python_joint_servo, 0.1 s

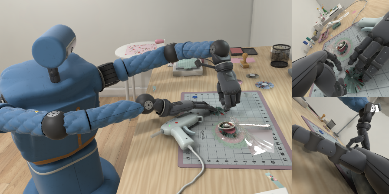R joints 122 -22 -90 53 -105 28 -169, 655 351 737, 28 39 -88, 24 86 45, 96, tips 124 1 32, 32 128 111, 6 127 118, -21 133 108. L joints 144 66 -101 76 107 -69 -18, 720 455 784, 0 1 -100, -89 45 0, 9, tips 18 -28 108, 25 -63 109, 6 -44 72, -13 -40 64. Torso joints 5. Camera 1281 -289 1316, -73 51 -46, 60 79 -9
right.servo_j([2.129, -0.390, -1.569, 0.920, -1.826, 0.485, -2.954])
right.gripper.move(0.096)
right.move_thumb(0.124, 0.001, 0.032)
right.move_index(0.032, 0.128, 0.111)
right.move_middle(0.006, 0.127, 0.118)
right.move_ring(-0.021, 0.133, 0.108)
left.servo_j([2.509, 1.150, -1.757, 1.320, 1.875, -1.210, -0.314])
left.gripper.move(0.009)
left.move_thumb(0.018, -0.028, 0.108)
left.move_index(0.025, -0.063, 0.109)
left.move_middle(0.006, -0.044, 0.072)
left.move_ring(-0.013, -0.040, 0.064)
torso.move(0.005)

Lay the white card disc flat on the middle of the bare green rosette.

right.servo_j([2.126, -0.393, -1.569, 0.915, -1.818, 0.489, -2.962])
right.move_thumb(0.124, 0.000, 0.032)
right.move_middle(0.006, 0.121, 0.121)
right.move_ring(-0.020, 0.133, 0.108)
left.servo_j([2.568, 1.211, -1.814, 1.464, 1.790, -1.170, -0.112])
left.gripper.move(0.008)
left.move_thumb(0.018, -0.028, 0.107)
left.move_index(0.025, -0.061, 0.109)
torso.move(0.006)
